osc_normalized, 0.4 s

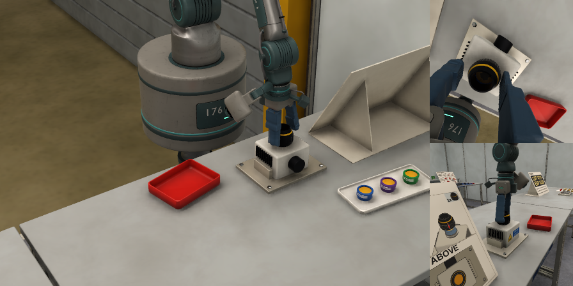R 492 -19 110, 0 0 -100, 33 -94 0, 69. Base. Camera 1738 -910 1082, -73 42 -54, 50 86 -1

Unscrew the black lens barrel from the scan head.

[-0.037, 0.014, 0.000, 0.001, -0.002, -0.271, -0.31, 0.000, 0.000, 0.000]
